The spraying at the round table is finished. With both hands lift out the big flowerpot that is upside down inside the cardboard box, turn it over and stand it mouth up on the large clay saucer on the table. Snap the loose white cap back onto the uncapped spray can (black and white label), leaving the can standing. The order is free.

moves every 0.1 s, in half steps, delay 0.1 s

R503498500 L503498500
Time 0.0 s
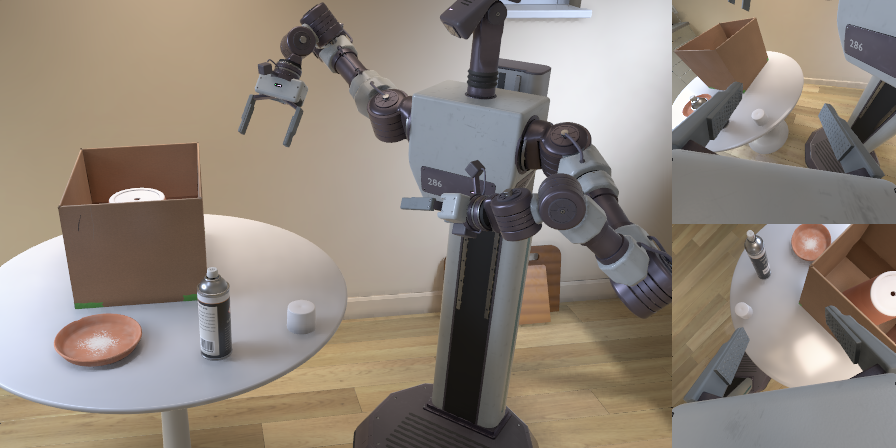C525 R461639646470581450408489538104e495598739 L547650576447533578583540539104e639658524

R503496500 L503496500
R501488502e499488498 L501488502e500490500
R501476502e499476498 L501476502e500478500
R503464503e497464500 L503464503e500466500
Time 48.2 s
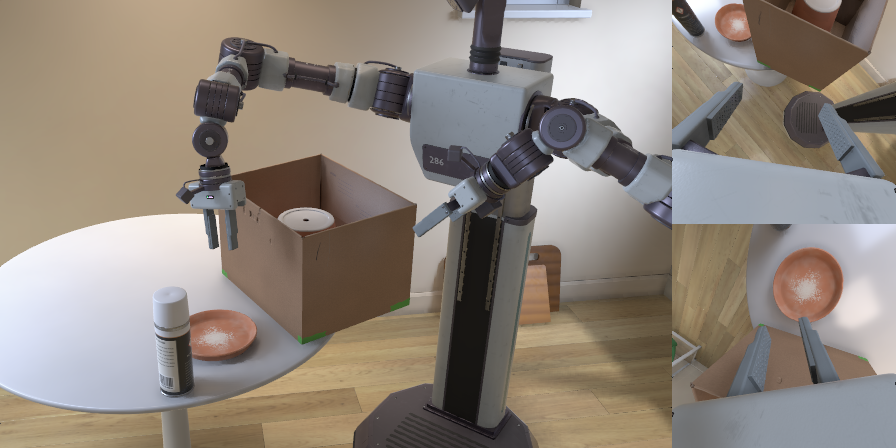C525 R447678583511597477410520540042e449598656 L549651565448574542567505574104e644617520

R509438508473470499540 L461496559499498498500
R511444517473470499540 L463496558500496497500
R517448523475470498540 L463494558
R520456533473470496500 L461494559499498498500
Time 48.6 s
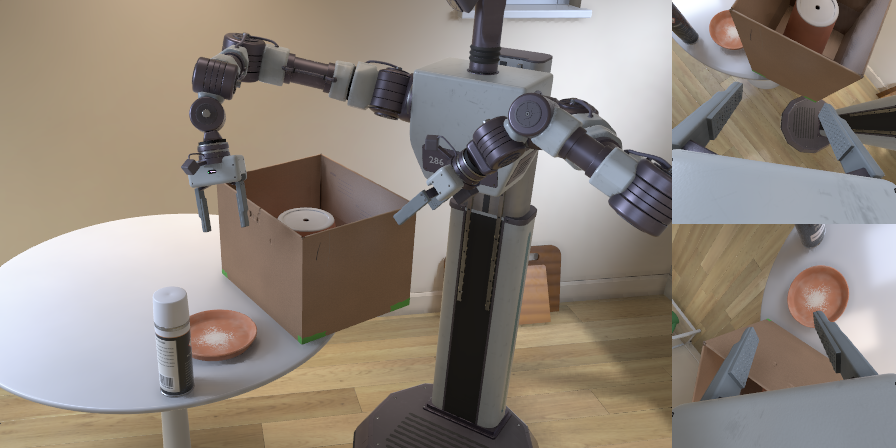C525 R448667585518591463404525515078e449597669 L541651577448575540565504576104e629615518

R525464542473470496500 L461496559499498498500
R527468548475470498500 L461496559499496498500
R530472551475470498500 L463494558499496498500e419464513
R530474551475468498500 L464494557e427450520
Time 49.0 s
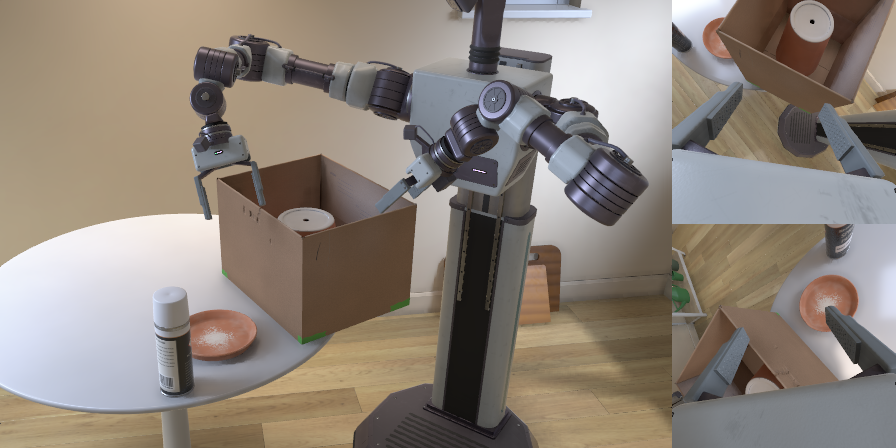C525 R452660593528583452404527490104e450601685 L532650589448577538563504577104e610612518

R530474551473468499500 L463494555499498498500e424454525
R531472549475470498500 L463496555499496498500
R531474552473470496500 L461494556499496498500
R531474552475470498500 L464496557
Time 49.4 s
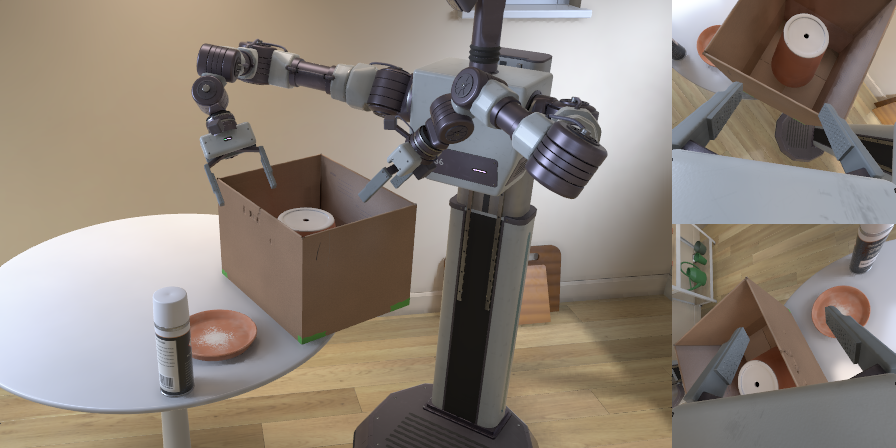C525 R458655603540573445409524465104e453607699 L524649600449578537562504579104e594602523

R531474552475468498500 L466498555499498498500
R531472552475468498500 L466500550
R531472555475468498500 L468504546499498498500
R531472555475470498500 L471508540
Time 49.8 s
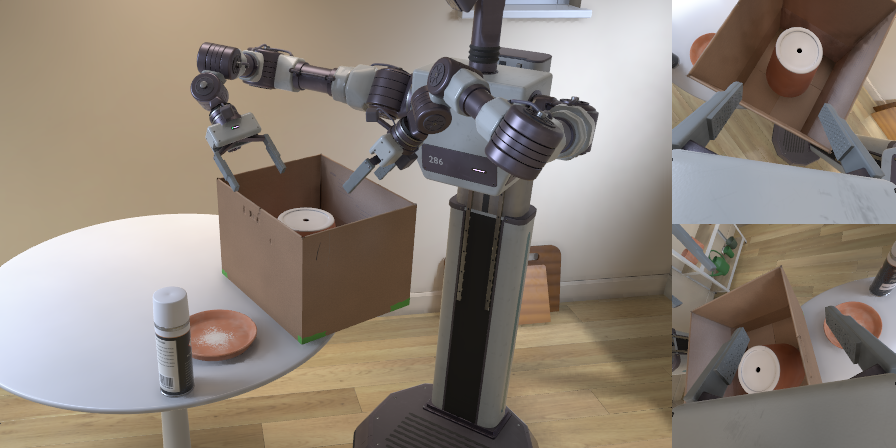C525 R463650614553562443419516443104e457612708 L517649610450579535561503579104e579598531

R531472555475470498500 L471512537500498500500
R531476555476470499500 L474514535
R528480552480472501500 L475514532
R522488542490480503500 L482510526
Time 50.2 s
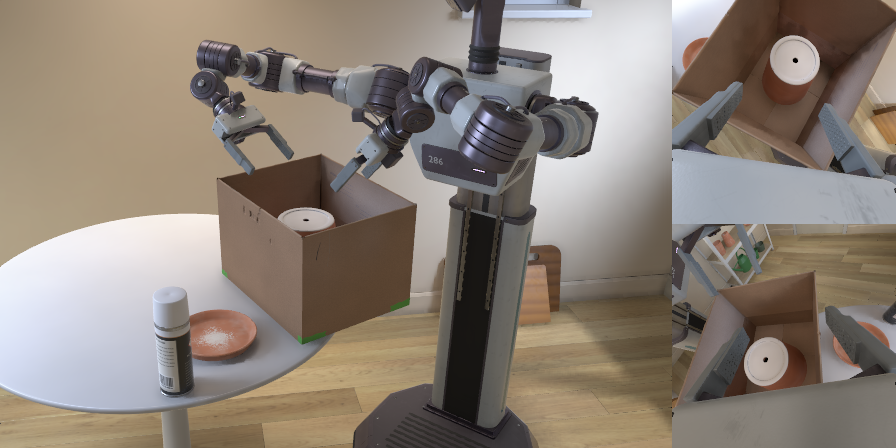C525 R469645625565552445433504426104e461615714 L510652618450579535560503580104e569598537

R516496528498488504500e501492502 L487506519
R512502521502492506500e503486503 L490504513
R511504519502494506500e505480506 L492504512
R510504521505494509500e504480505 L492506515
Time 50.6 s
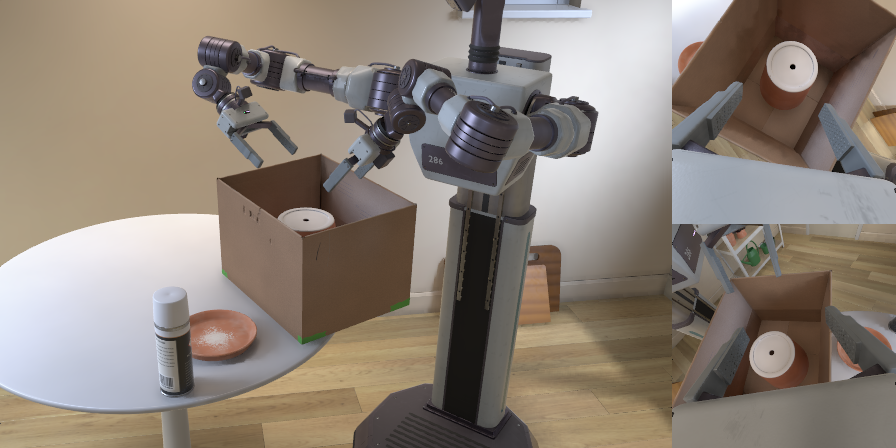C525 R471644631567553449439500421104e462615715 L507654621450579535560503580104e564600541

R509508523509496516500e508470509 L489506518500498500500e488506508
R509518529517498523500e510468512 L487508519
R507522533520500530500e516460515 L489504515
R507526536523500533500e516460515 L495504512
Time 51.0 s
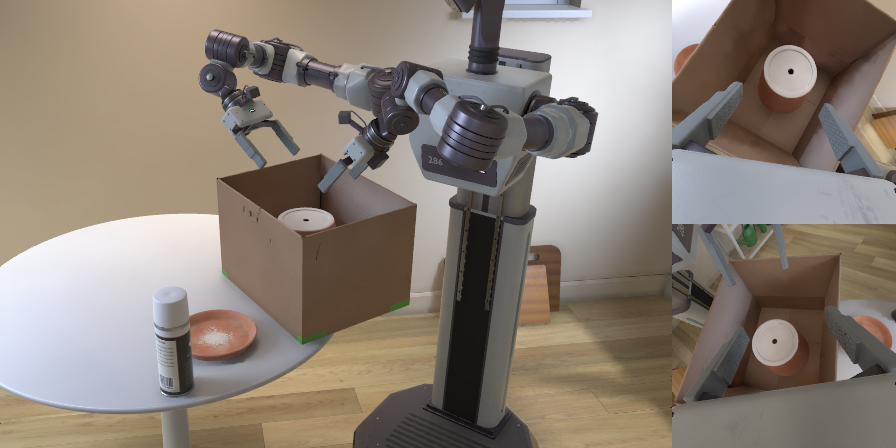C525 R472647636562564454441499419104e464610718 L504656625450579534559503580104e561600544

R508526538523500533500e516464513 L498502507
R507526539524500532500e515464511
R504524536523500530500e516460513
R503520531520500527500e515460508
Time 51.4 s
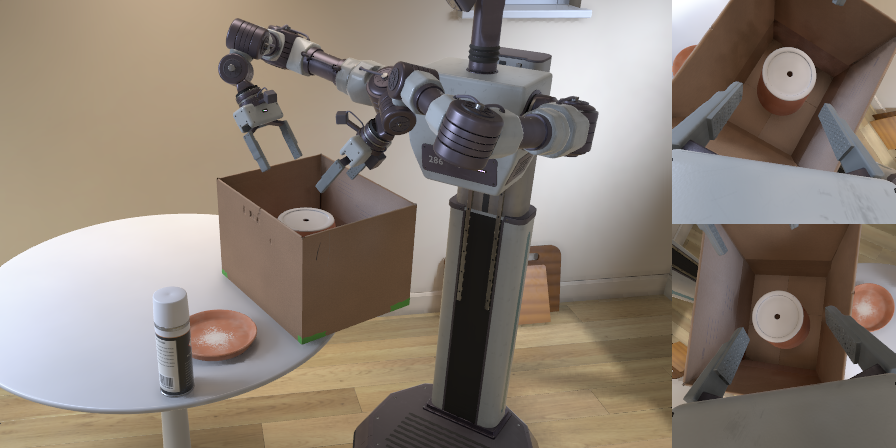C525 R473653644545583466441499419104e468601722 L503656626450579534559503580104e559600546

R504514526515500521500e512468505
R504508517509500513500e510476502
R503504510504500507500e506488500
Re503494500
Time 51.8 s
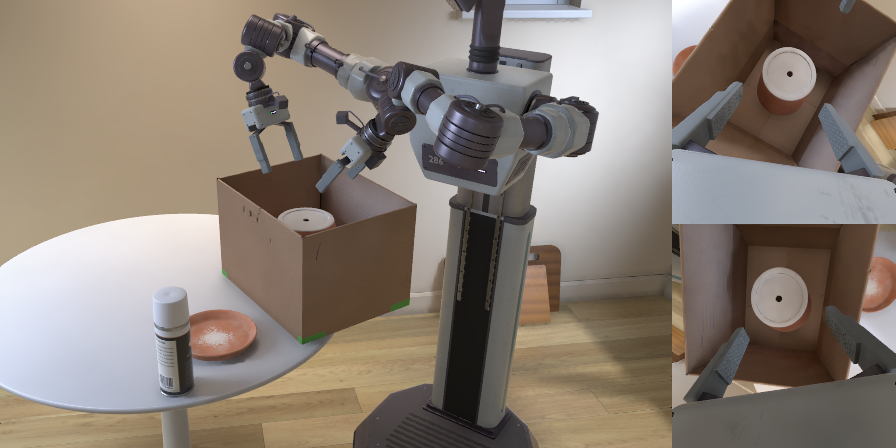C525 R473656648534591474441499419104e471594723 L503656626449579534559503580104e559600546

hold
hold
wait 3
R504498499 L504498499
hold
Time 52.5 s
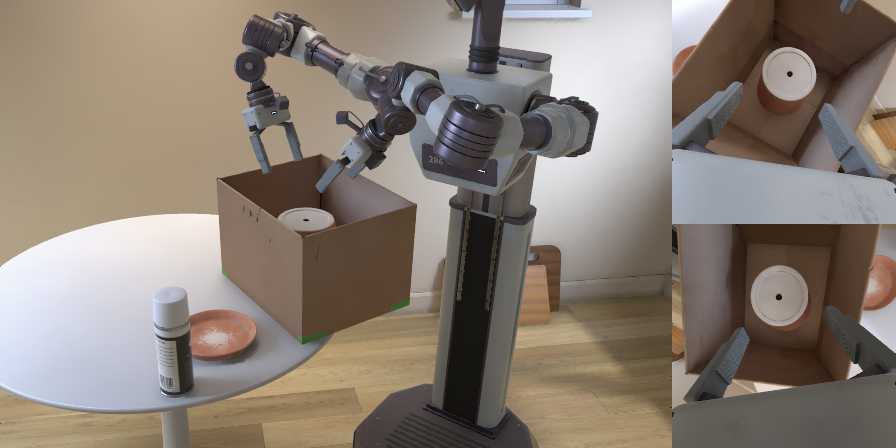C525 R473656648533591475441499419104e471594723 L503656626450579534559503580104e559600546

hold
hold
R504512502501500502500e502490496 L504512502497500497500
R501528504504500505500e503482495 L503530503496500495500
R498554507506500508500e502478493 L501556504494500492500
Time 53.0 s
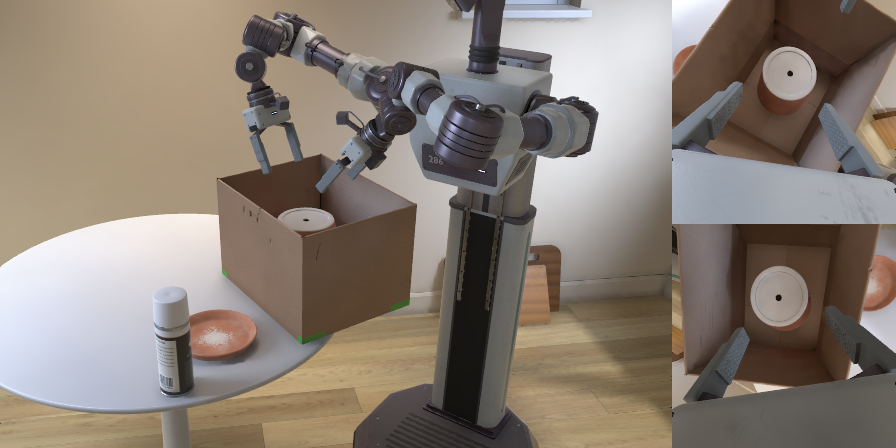C525 R473657648533591475441499419104e471593723 L503657626450580534559503580104e559601546

R494576508508500512500e494492490 L500578506491500489500
R495590510509500513500e484512487 L498590507491500487500
R493594511509502513500 L498594510491500487500
R496590514509502513500 L500592513491498489500
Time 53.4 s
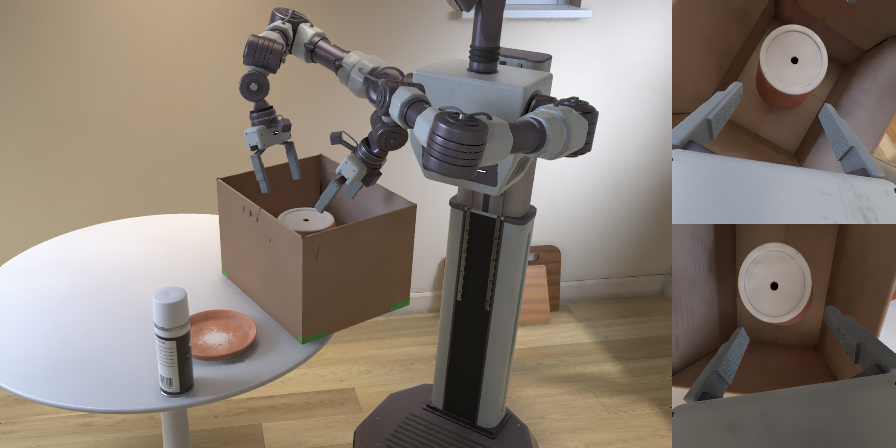C525 R472671649527594480442499419104e470591721 L503671627456585530560503580104e554607550

R499586514508500512500 L500588513492498491500
R502580512505500509500 L502582512495500494500
R504572507502500506500 L501572507496500495500
R504564505 L501566504
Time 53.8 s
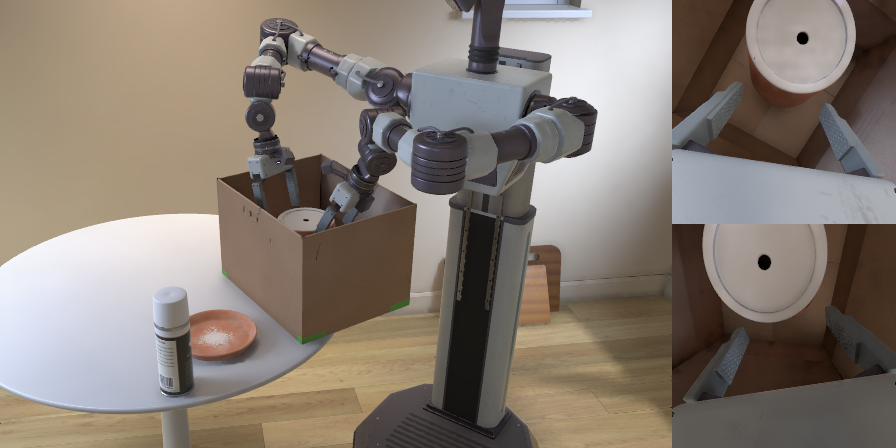C525 R471689652520597485441499419104e466598718 L502689629462589525559503580104e549618556

R506556500501500502500 L501558504
R504542499 L501542502
R504528499 L501526502
R503512500 L503512500
